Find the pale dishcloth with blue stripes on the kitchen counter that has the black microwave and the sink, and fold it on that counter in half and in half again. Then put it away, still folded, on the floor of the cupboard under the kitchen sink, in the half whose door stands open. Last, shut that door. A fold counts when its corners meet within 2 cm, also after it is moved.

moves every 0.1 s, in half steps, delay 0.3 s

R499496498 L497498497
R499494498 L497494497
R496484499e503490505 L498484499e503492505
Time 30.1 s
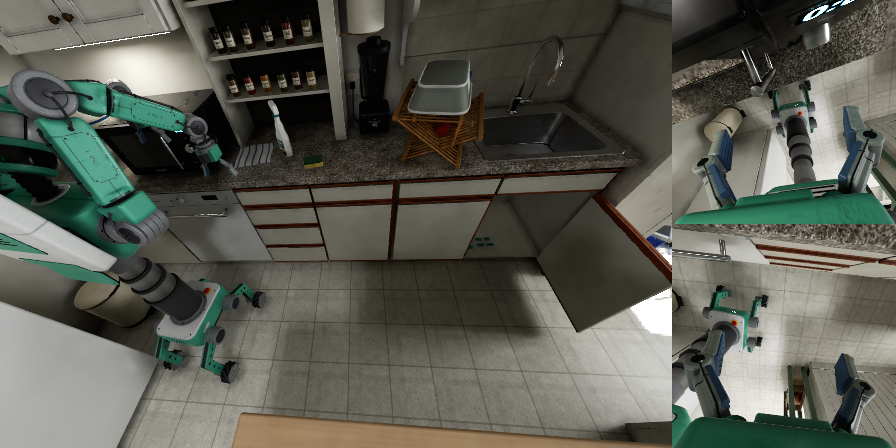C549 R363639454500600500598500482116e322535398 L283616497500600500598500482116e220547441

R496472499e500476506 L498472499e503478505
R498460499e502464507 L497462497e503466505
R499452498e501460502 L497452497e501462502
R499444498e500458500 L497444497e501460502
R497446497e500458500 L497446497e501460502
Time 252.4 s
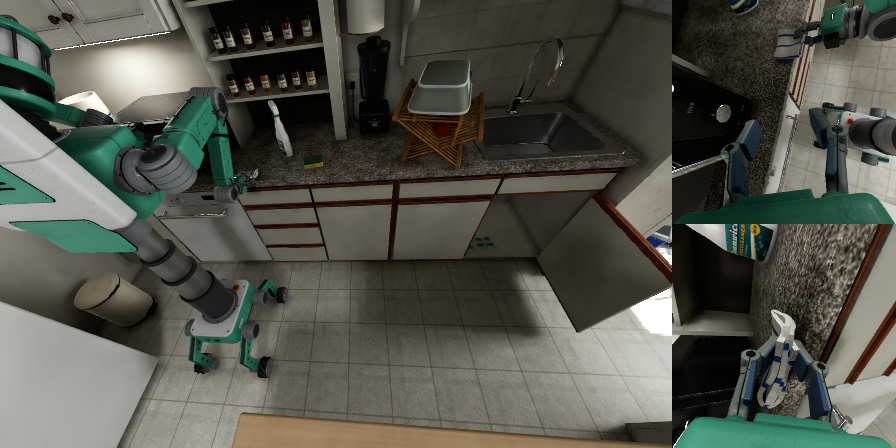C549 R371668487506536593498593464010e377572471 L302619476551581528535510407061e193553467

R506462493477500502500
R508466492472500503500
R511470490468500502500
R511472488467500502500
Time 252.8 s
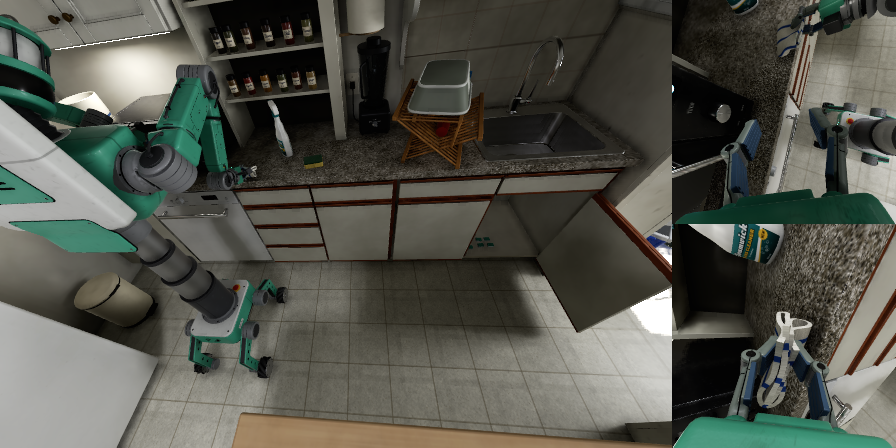C549 R371659487506547588497588453010e378554468 L302619475551581528535510407061e193552467

R512474487466500504500
R512474487466500504500
R512474487468500502500
R509476490473500501500
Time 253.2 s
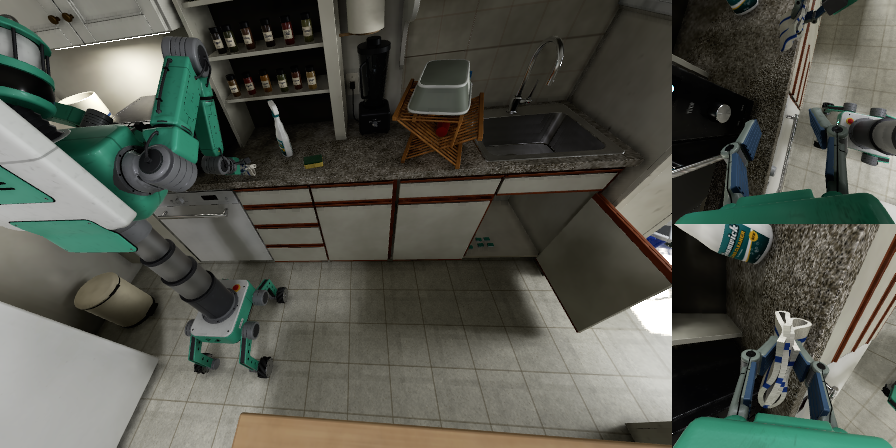C549 R373653486506565576496576435010e383536460 L302619475551581528535510407061e193553467

R506482491479500503500
R503490495487500501500
R501496496494500500500
hold
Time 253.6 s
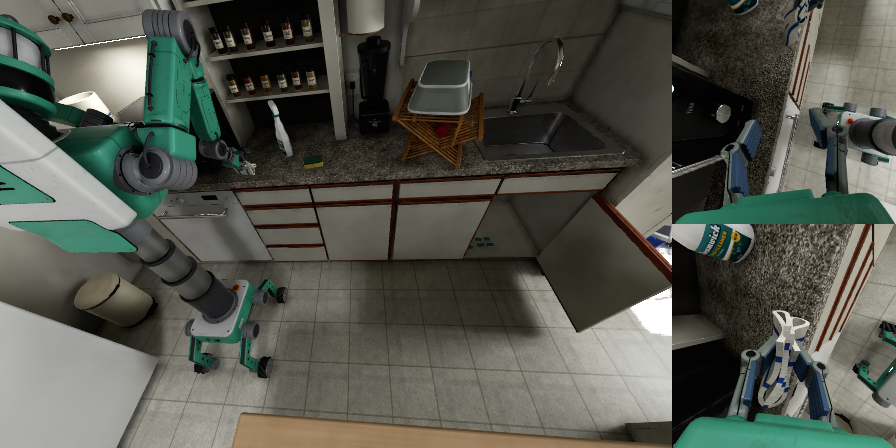C549 R375648483504579561495561421010e387521449 L302619475551581528535510407061e193553467

hold
R501496496498500499500
hold
hold
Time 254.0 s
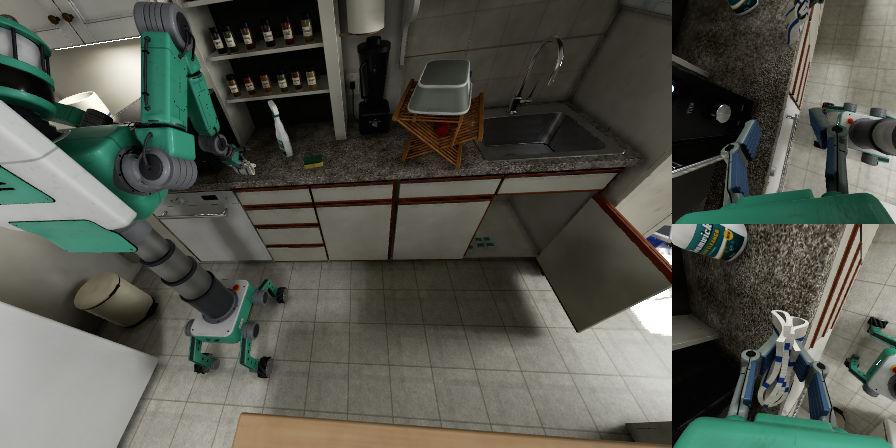C549 R375647483504583556495556417010e386518447 L302619476551581528535510407061e193553467

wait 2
R502498499
hold
R501498498
R501498496 L499500498
R512502493496500501500 L489516495496496501500
R526508486494502500500 L473536493489492503500
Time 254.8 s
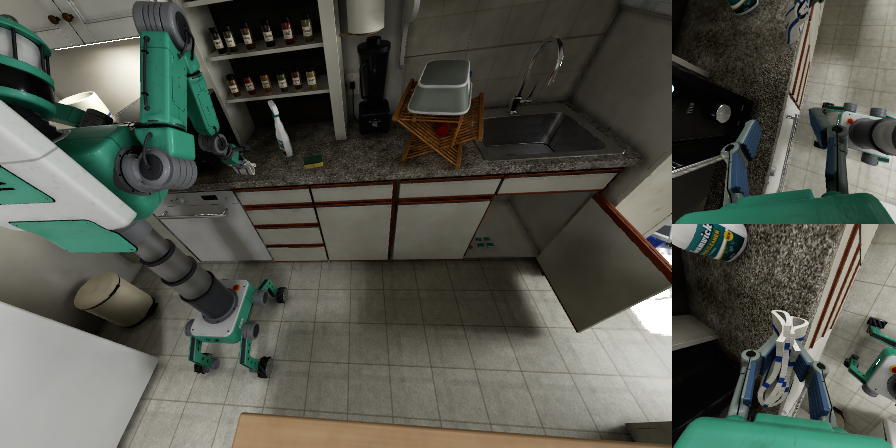C549 R375647483504583556495556417010e386518447 L302619475551581528535510407061e193553467

R541512478491502502500e535508501 L457558489482488506500
R551516472489502501500e544508499 L446574486478486507500
R558518470487502501500e552510497 L439582480475484508500
R558518470487502501500e551512495 L438584476475484508500
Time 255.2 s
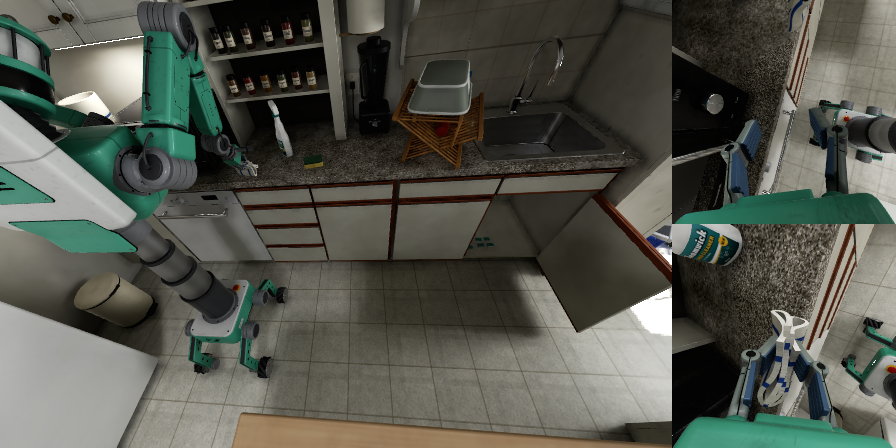C549 R379648481504584554494554416010e389519447 L298624475549583526538506408061e191554466

R558518470487502501500e549510494 L440582470475484510500
R558518470487504501500e548512492 L441580464475486510500
R558518470487504501500e544514491 L443576458475486510500
R556522469489502501500e545516493 L442574452475486508500
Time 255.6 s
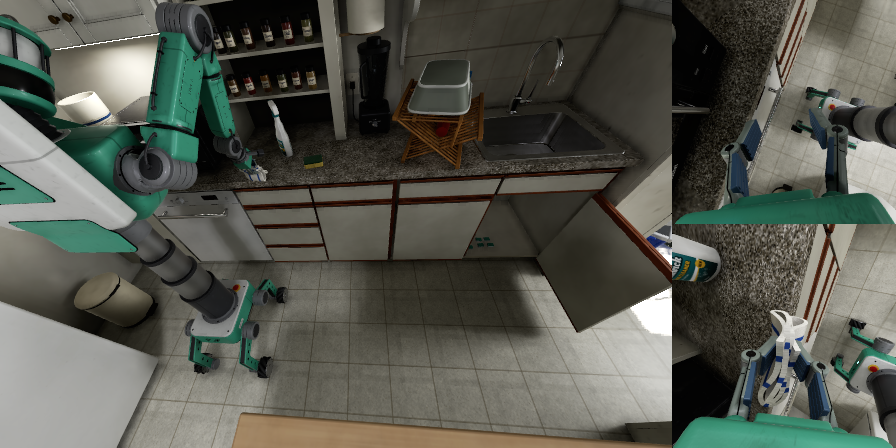C549 R391652475504588547492547412010e400520446 L285643471542589515549492413061e184564464

R552524468490502499500 L441572448475486510500
R550528468492504500500 L443568442475486510500
R547530469 L446564438475488510500e473538478
R547534469498504499500 L445562432475488510500e474540473
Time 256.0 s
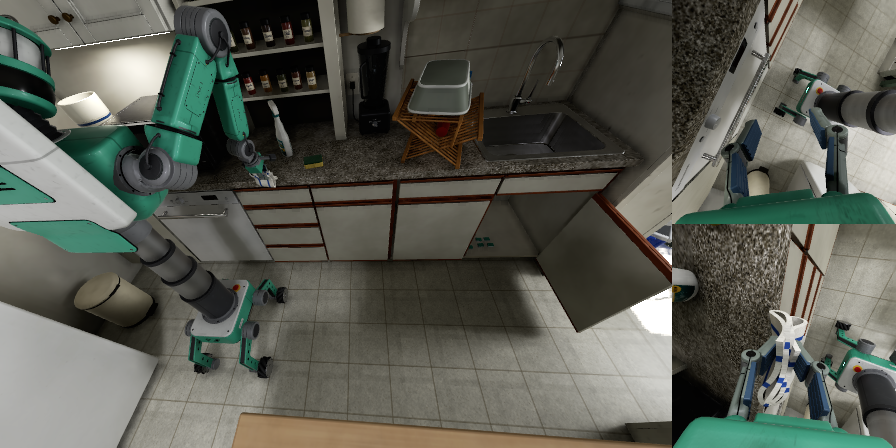C549 R401656470504591541491541409010e411523444 L274657463536593504557481420061e177573461

R545536468498506499500 L446558428475488510500e472538472
R542538467498506499500 L447552424475488510500e476532473
R540540467498506499500 L449548418473488509500
R540540467498506499500 L449542417475488510500
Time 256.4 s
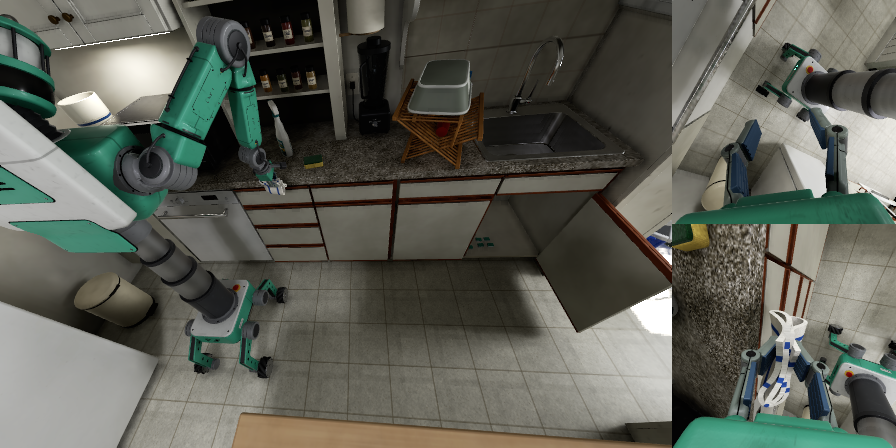C549 R413664463505592538488539408010e423530443 L261673449530595487567470432061e171582455

R541540469498506501500 L450538413475490510500
R542540467498506501500 L451534411475490510500
R540540467498506501500 L454530407475490510500e479524468
R540538467498506499500 L456526408475490510500e479526463
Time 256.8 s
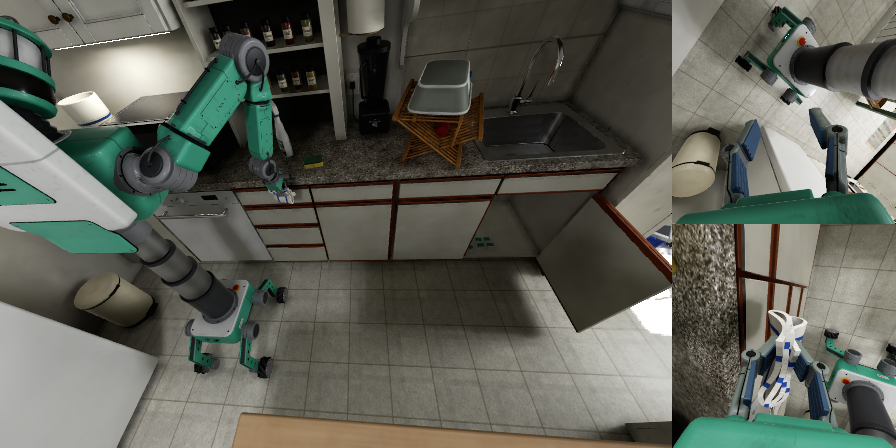C549 R421673457507593537485538409010e433539441 L250684432525593472575463445061e165588449

R534532472 L461518420477490509500e483516471
R524524479498504499500 L471512439484492506500e489508480
R513512489 L484506465491496504500e494506490
R505502495
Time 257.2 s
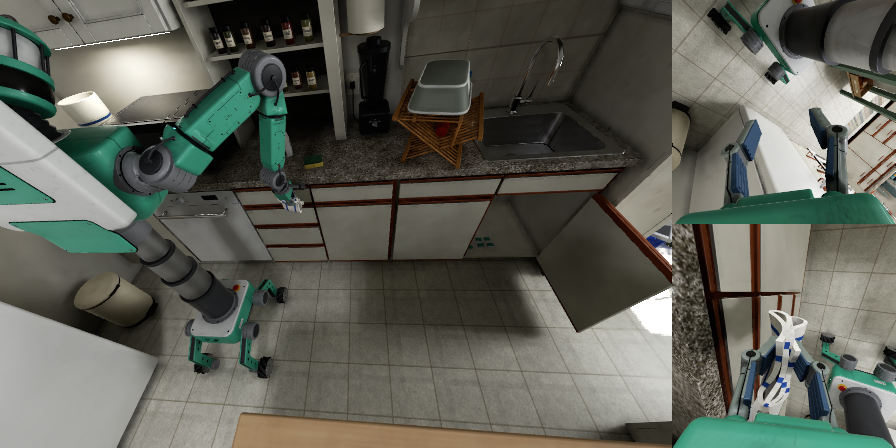C549 R430682450508593536481537409010e443548438 L240691413522588457581459458061e160593441

hold
L500498500
hold
hold
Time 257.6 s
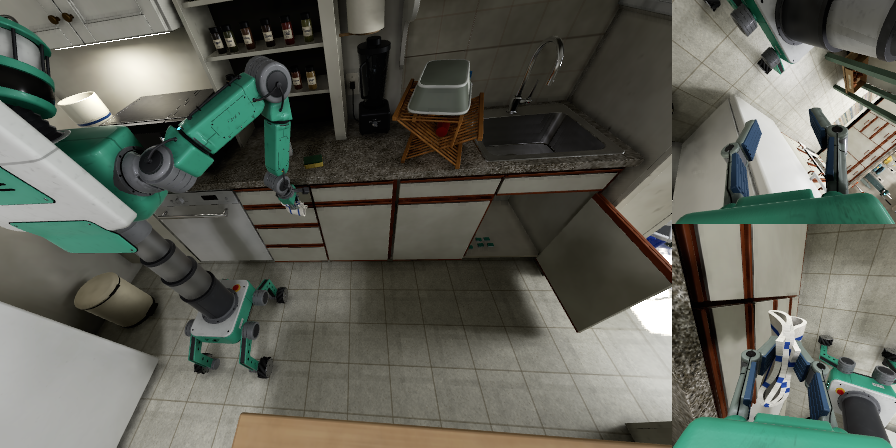C549 R433685448509593536481537409010e446552436 L237692406521585452583459463061e158595438

hold
R496498499
R496498499499502502500
hold
hold
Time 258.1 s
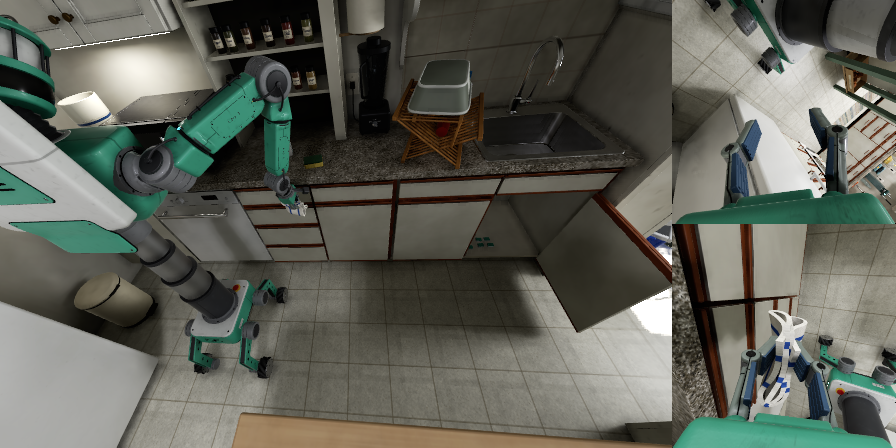C549 R433685448509593536481537409010e446552436 L237692407521585452583459463061e158595438

hold
hold
R499498498500500500500
R496502499
R492508500500498500500
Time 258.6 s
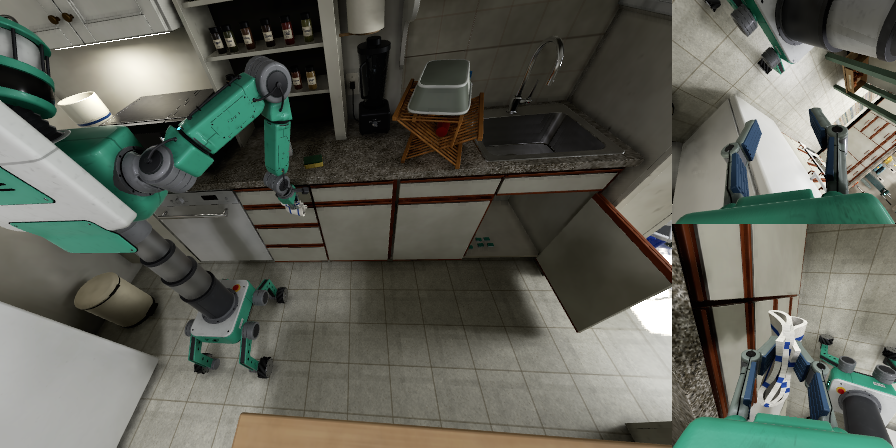C549 R432685448508593536480537409010e446552436 L237692407521585452583459463061e158595438

R487512501
R482518499499498502500
R477526502501496502500
R473532501502496501500
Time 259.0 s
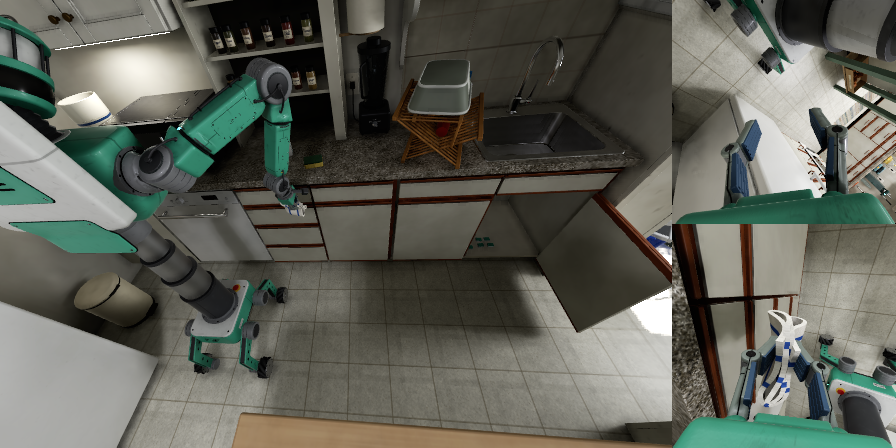C549 R431687449508593536481537409010e446554437 L237692407521585452583459463061e158595438

R469536500502496501500
R463540499500494500500
R459546498500494500500e490564522
R457552497502496501500e496574514
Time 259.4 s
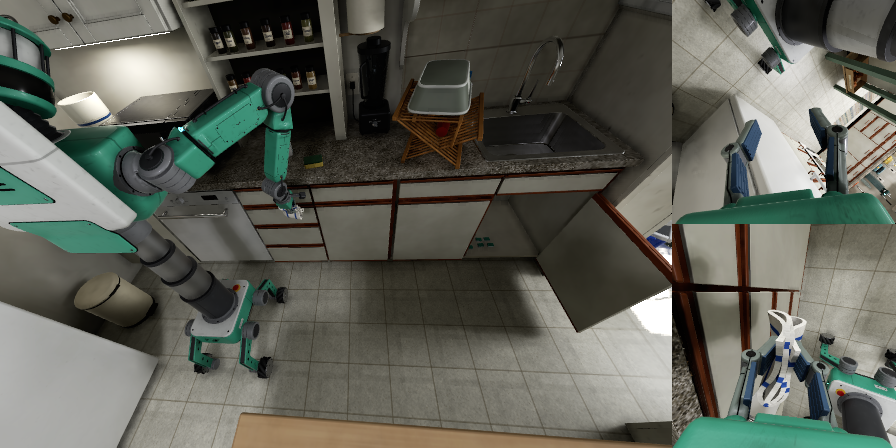C549 R426693449507593537484538409010e445561440 L237692407521585452583459463061e158595438

R456556495e497578510
R456558493504496501500e497580505
R457560489504498499500e499586498
R464560487e504586485
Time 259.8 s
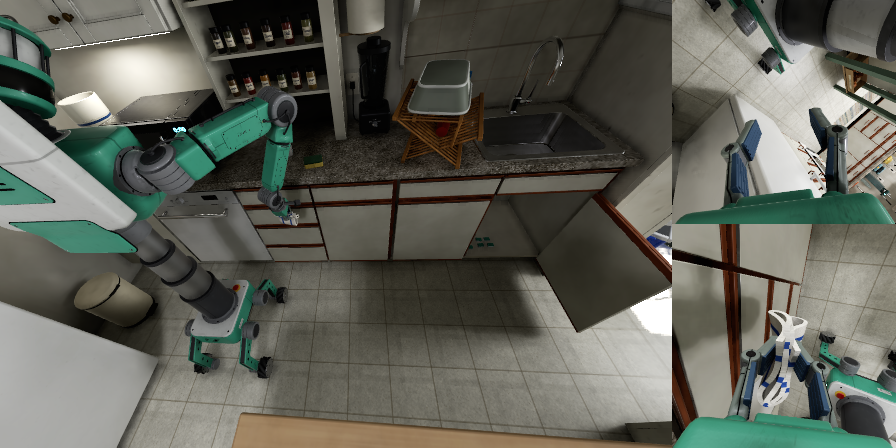C549 R418704449506592539487539409010e444574445 L237692407521585452583459463061e158595438

R472562482502504501500e512586470
R482560481504506501500e522582454
R494556476504508501500e528576441
R507552475504510501500e530568431
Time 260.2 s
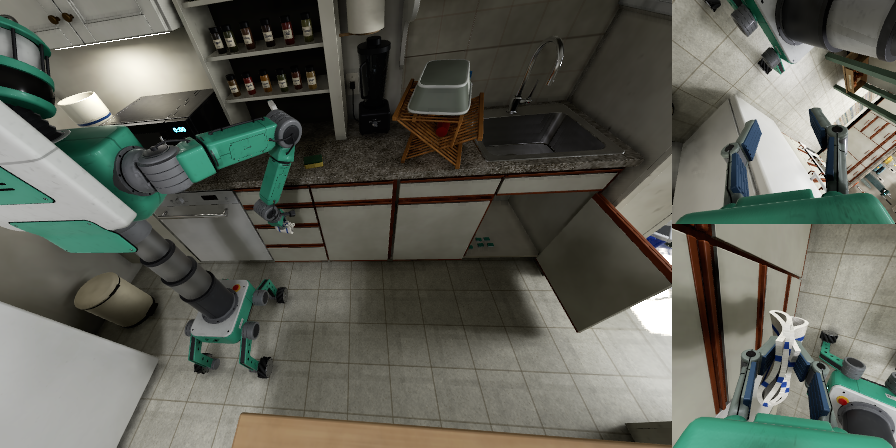C549 R409718447506591540488541410010e443593444 L237692407521585452583459463061e159595438

R518548472504512501500e529558429
R526542470504512501500e530548425
R535538468504512501500e528540423
R542534467504510499500e526532424
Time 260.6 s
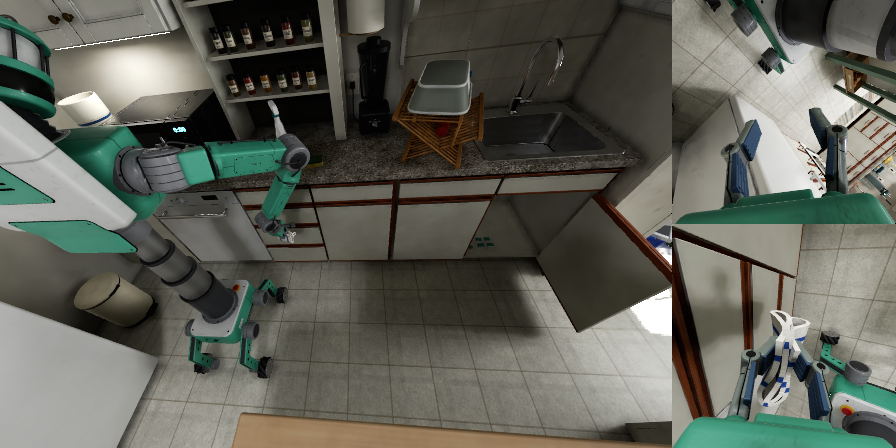C549 R408730443509590542482543412010e448609433 L237692407521585452583459463061e158595438

R546530467504510499500e523524427
R548524465502510501500e520518433
R548520465502510501500e518510439
R545516468502510501500e514508446
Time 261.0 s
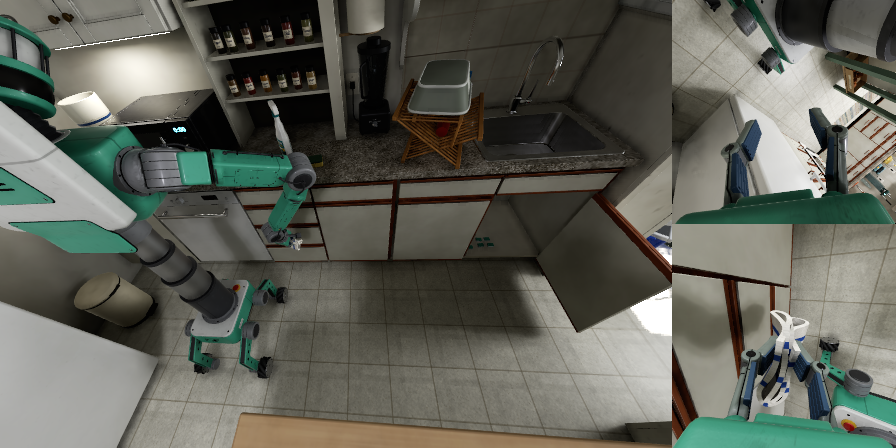C549 R416739436513589543475545414010e454618417 L237692407521585452583459463061e158595438

R543512470502508501500e512504454
R542510472502506501500e511500459
R538506475502506501500e509500465
R530504479502506501500e507500473
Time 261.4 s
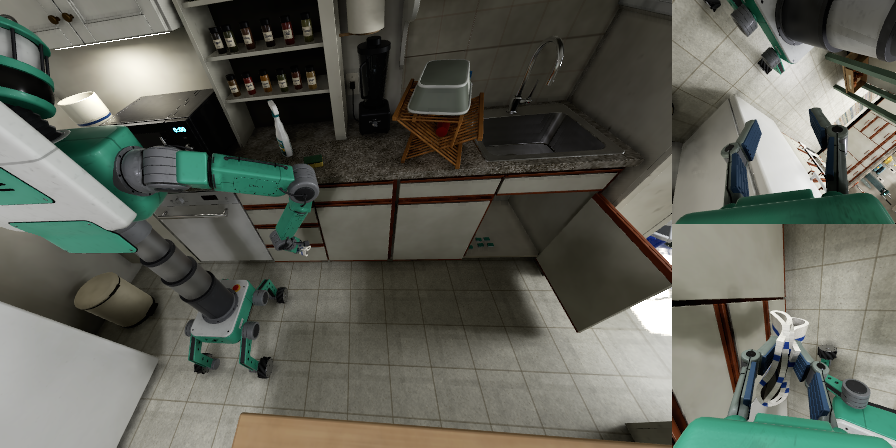C549 R426743429516589543470546416010e458621404 L237692407521585452583459463061e159595438

R523502483e505500481
R516500488502504501500e502500486
R508498494e500500492
R503498497
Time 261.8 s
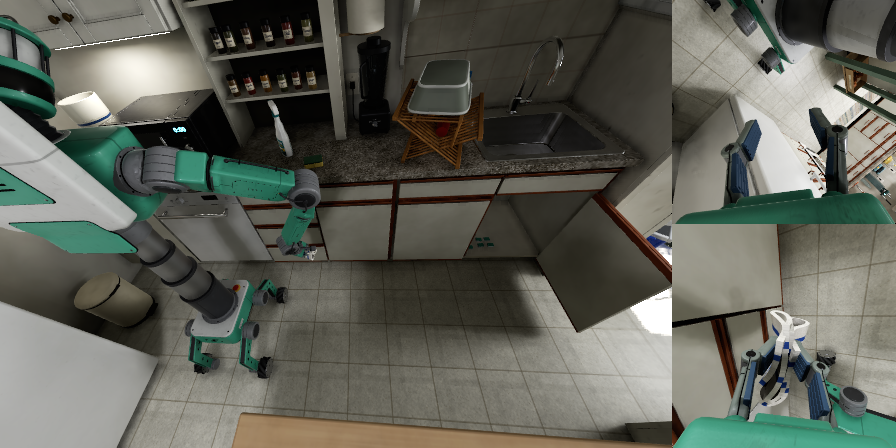C549 R434745424517589543467546418010e460621397 L237692407521585452583459463061e159595438

hold
hold
L499498498
hold
hold
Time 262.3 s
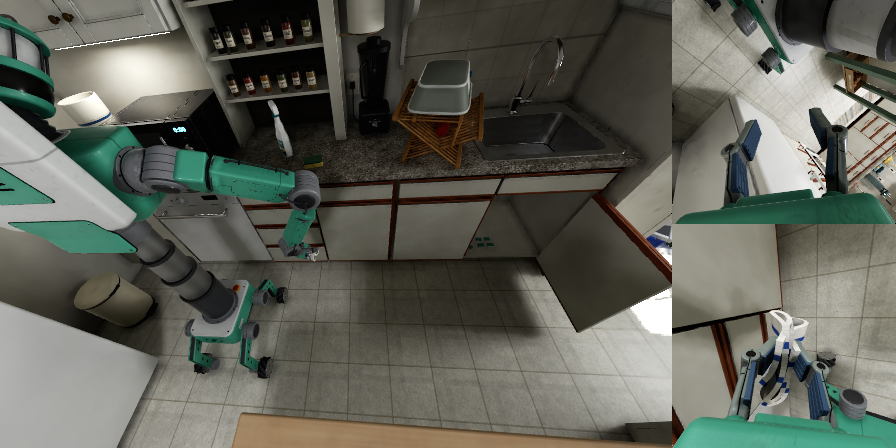C549 R436746423518588543466547418010e460621395 L237692407521585452583459463061e159594438

hold
B500499500
B500496500
B501492500
B501487501
B501482501
B501478501
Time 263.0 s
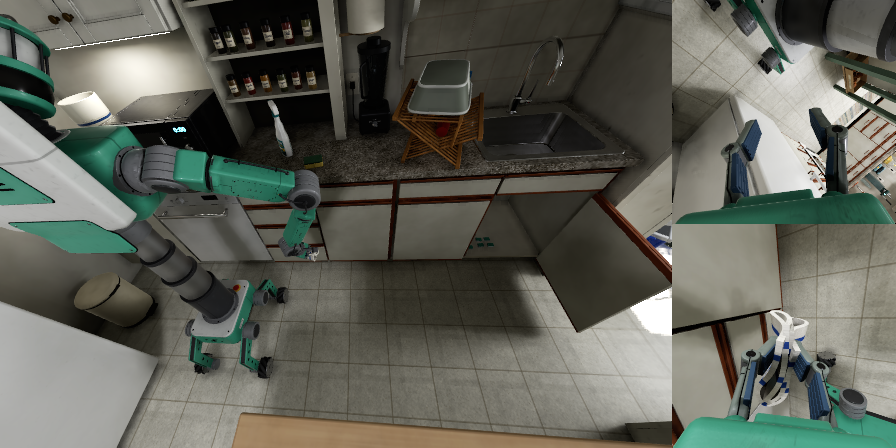C549 R436745423518588543467547418010e461621395 L238692406521585452583458463061e159594438

B502474501
B502470501
B502467501
R502498499 B503463501
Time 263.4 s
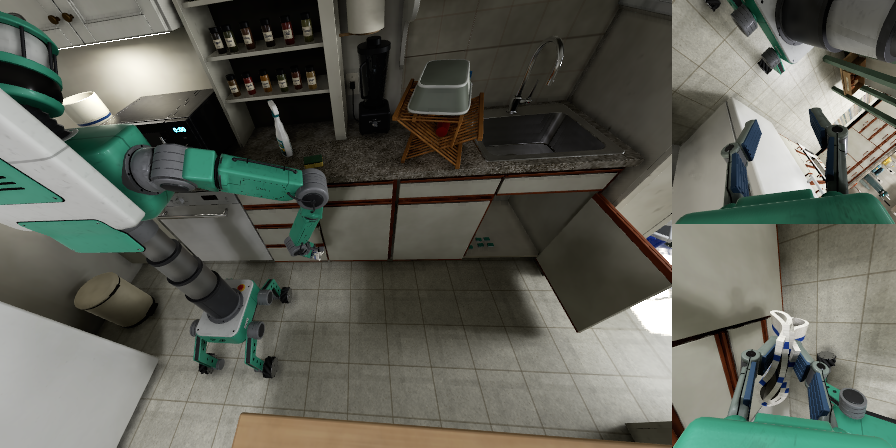C549 R444745424518588543467547418010e468621395 L245692406521585452583458463061e166595438

B503459501
B503455501
B503452502
B504448502
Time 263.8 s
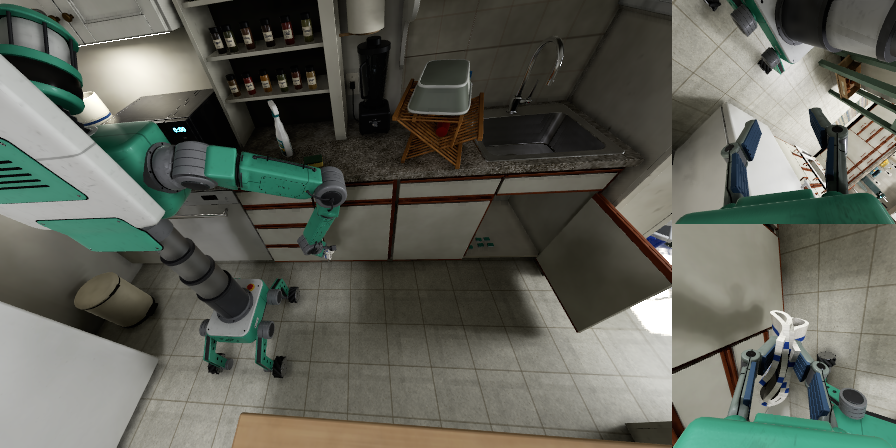C549 R459745424518588543467547418010e482621395 L260692406522585452583458463061e180595438

B504445502
B504442502
B504440502
B505437502
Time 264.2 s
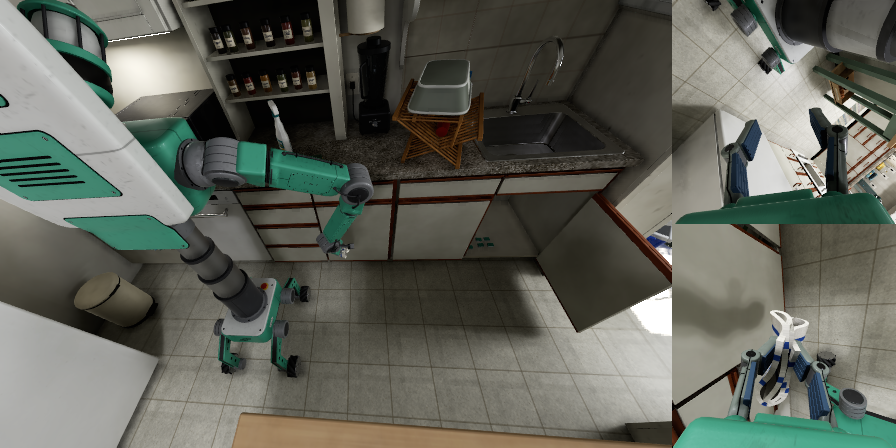C549 R480745425517588543467547418010e502620396 L281692406522585452583458464061e200595437

B505434502
B505432502
B505431502
B505429503
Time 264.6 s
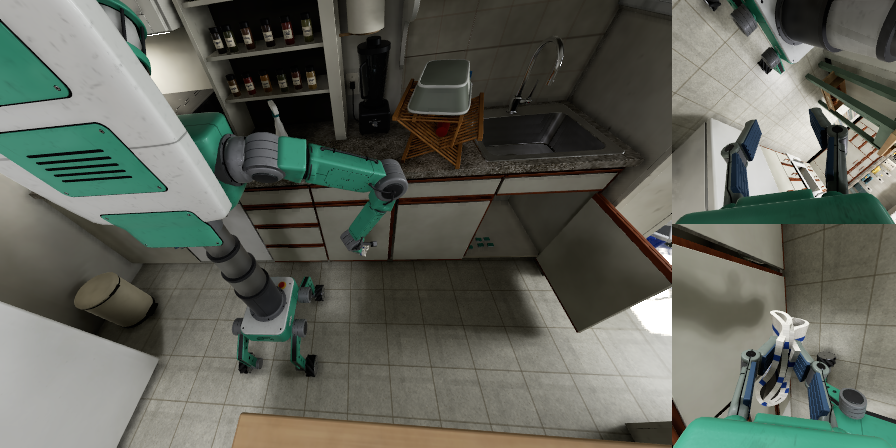C549 R505745426517588544468547418010e527620397 L307692406522585453584458464061e225595437

B505427503
B505425503
B506424502
B506423502
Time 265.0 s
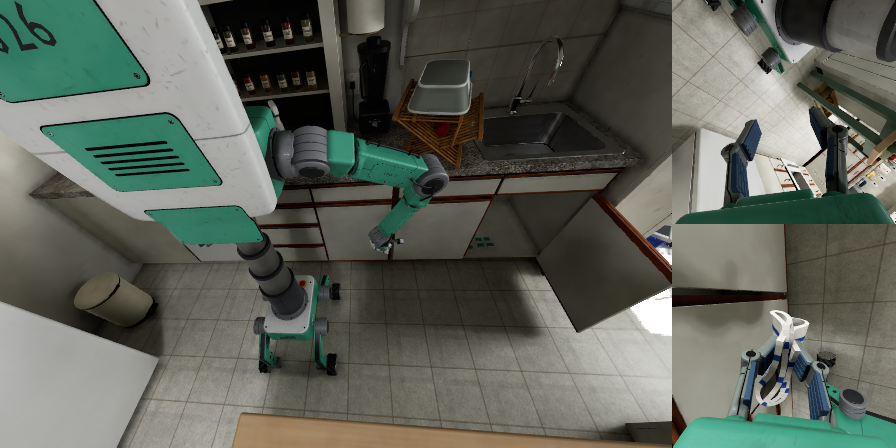C549 R535745427517588544468547417010e557620399 L337692406522585453584459465061e254595436

B506423503
B505423503
B505423502
B505422502
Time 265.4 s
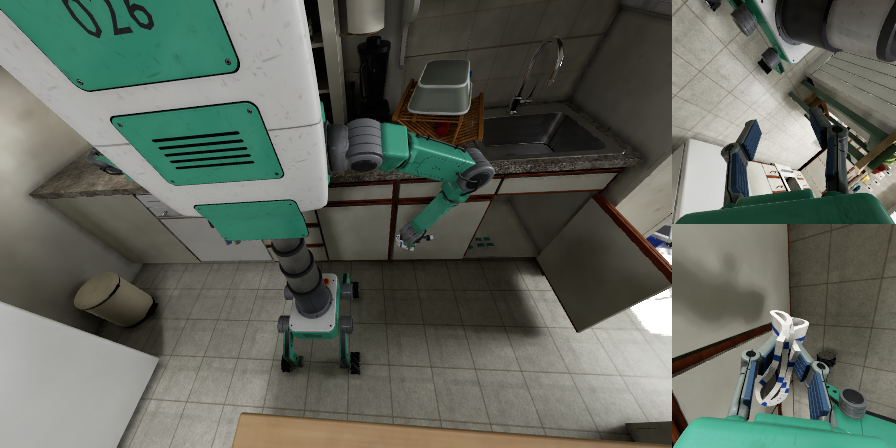C549 R567745429516588544469547417010e589620401 L369692406523585453584459465061e286595436

B506423503
B506423503
B506424503
B505425502
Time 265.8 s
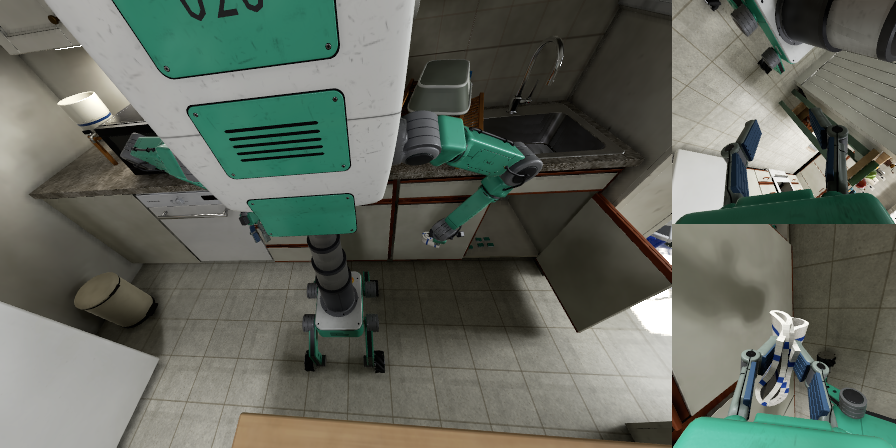C549 R600746431516588544470547417010e622620403 L402692407523585453584459466061e318594435

B505427502
B505428503
B505430503
B505431502
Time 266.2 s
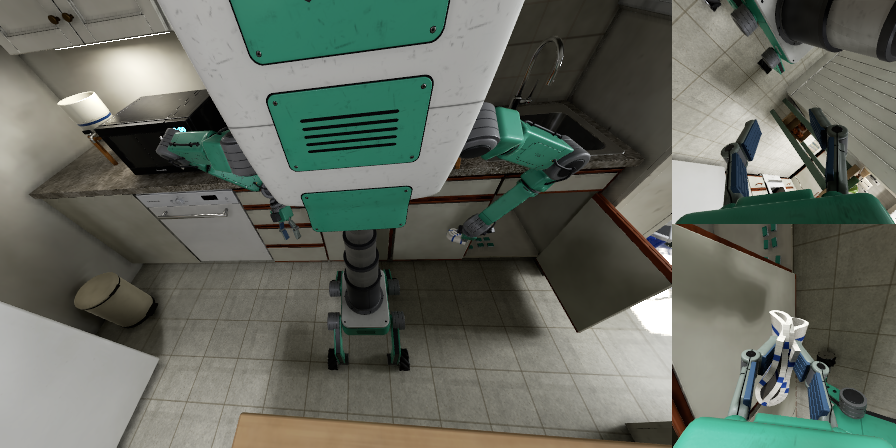C549 R632746433515589544470547417010e654620406 L434692407523585453585459467061e351594436

B505434502
B505436502
B504439502
B504442502
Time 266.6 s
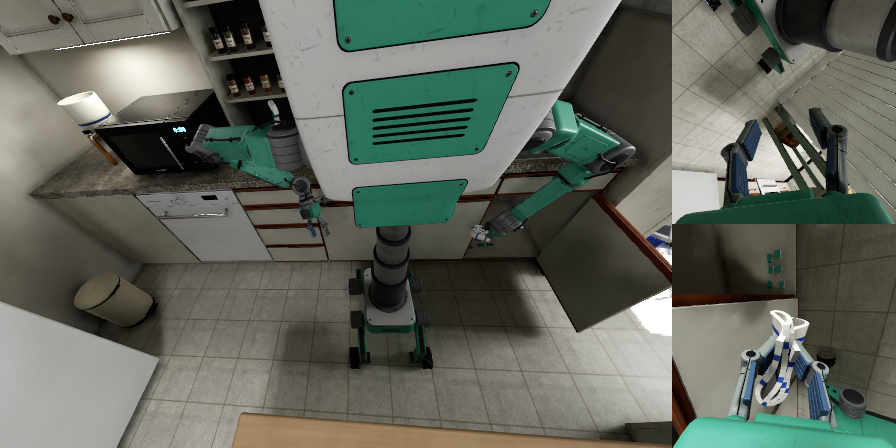C549 R661746436515589544471547416010e684620408 L464692408523585453585459467061e380594436

B504445502
B504448502
B503451502
B503454501
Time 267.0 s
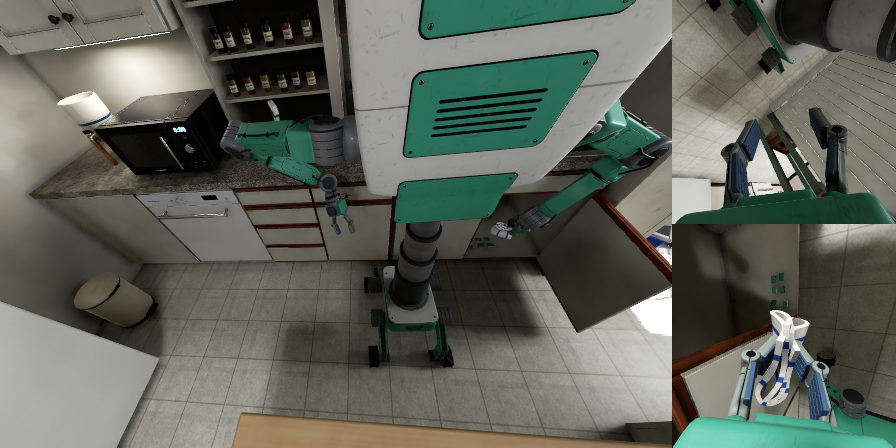C549 R687746438515589544471547416010e710620411 L490692409524585454585459468061e406594436

B503458501
B503461501
B502466502
B502470501
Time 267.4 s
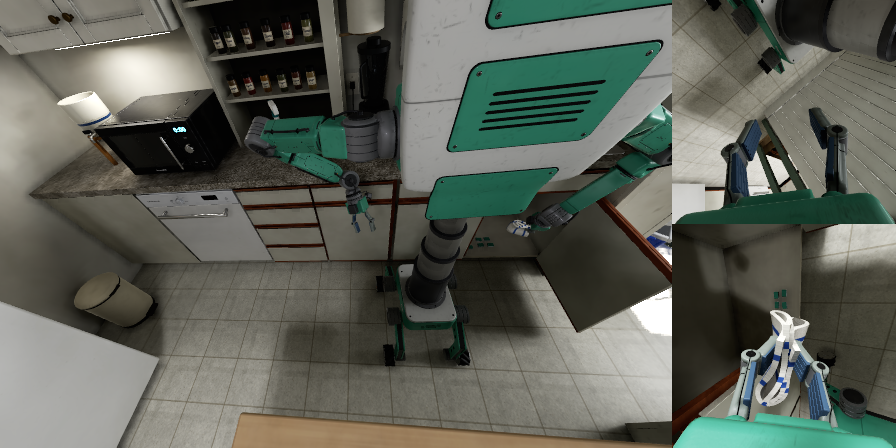C549 R707746440515588544471547416010e731620413 L510692410524585454585459468061e427594437

B502474501
B502477501
B501482501
B501486500
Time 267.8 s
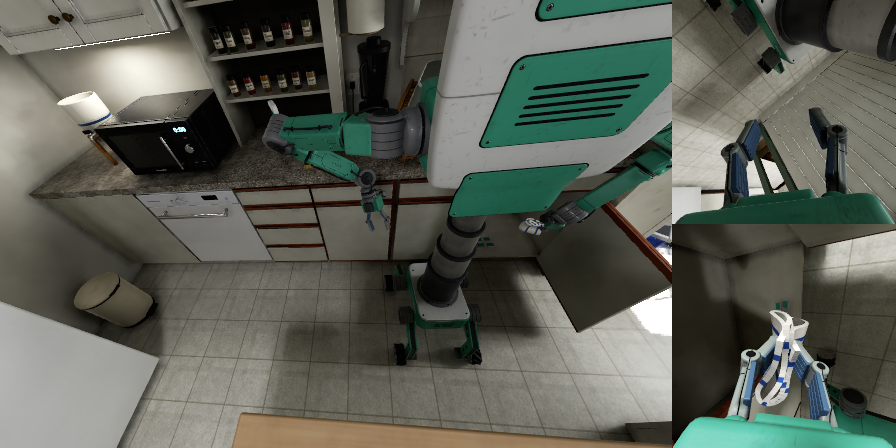C549 R721746441514589544472547416010e746620414 L524692411524585454585459468061e442594437

B501491500
B501495500
hold
hold
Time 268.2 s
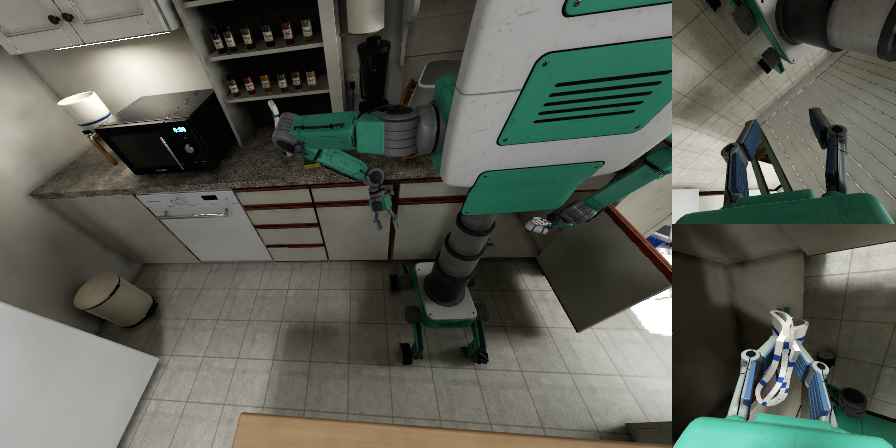C549 R728746442514588544472547416010e754620415 L531692411524585454586459469061e450594437

hold
hold
hold
hold
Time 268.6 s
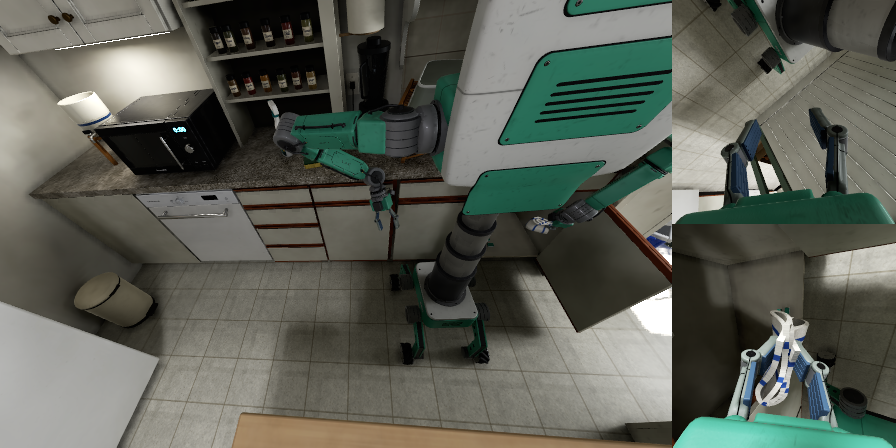C549 R729746442514588544472547416010e755620415 L532692411524585454585459469061e451594437

hold
hold
R498500499 L499502498
R498506499e500508500 L499508498e500508500
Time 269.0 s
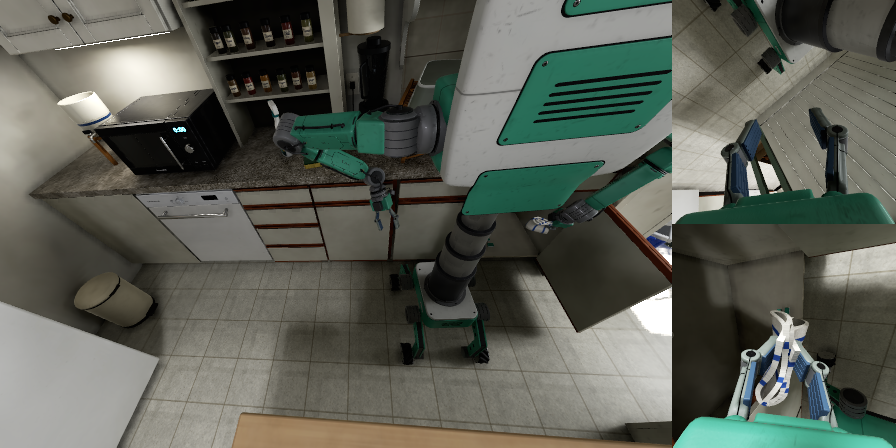C549 R729746442514588544472547416010e755620415 L532692411524585454585459469061e451594438

R499512498e500516500 L499514498e500516500
R501520498e502524501 L498520499e498524499
R500526500e502530501 L498526499e500530500
R498532499e501536498 L501534498e500536500
R501538498e498540499 L501540498e501540502
